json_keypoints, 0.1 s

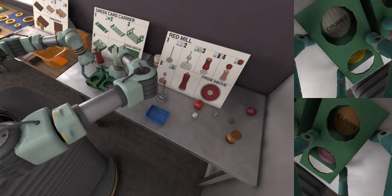R 548 -91 33, 1 33 -94, -1 -94 -33, 90, tips 0 -53 147, 46 27 147, -46 27 146. L 548 49 39, -1 -34 -94, -1 -94 34, 90, tips 0 51 147, 45 -31 147, -44 -31 147. Base. Camera 91 -525 682, 53 26 -81, 43 -90 0
{"right": {"points": [546.6, -131.4, 145.8, 548.4, -39.4, 51.1, 547.2, -143.4, 14.3], "thumb": [0.0, -52.8, 146.7], "index": [46.1, 26.9, 146.7], "middle": [-45.9, 27.1, 146.3]}, "left": {"points": [548.7, 90.1, 151.6, 547.4, -2.7, 57.7, 548.3, 100.7, 20.0], "thumb": [0.0, 51.0, 146.5], "index": [44.5, -30.8, 146.7], "middle": [-44.5, -30.7, 146.7]}, "base": [0.0, 0.0, 0.000]}

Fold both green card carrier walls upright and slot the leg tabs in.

{"right": {"points": [546.3, -127.6, 143.6, 547.5, -42.8, 46.2, 546.7, -133.1, 14.5], "thumb": [0.0, -51.6, 147.4], "index": [44.9, 22.8, 146.9], "middle": [-44.9, 21.1, 145.8]}, "left": {"points": [548.2, 85.8, 153.2, 546.9, -0.1, 56.8, 547.7, 89.6, 24.1], "thumb": [0.0, 52.0, 146.5], "index": [42.6, -24.7, 146.7], "middle": [-43.6, -24.7, 146.7]}}
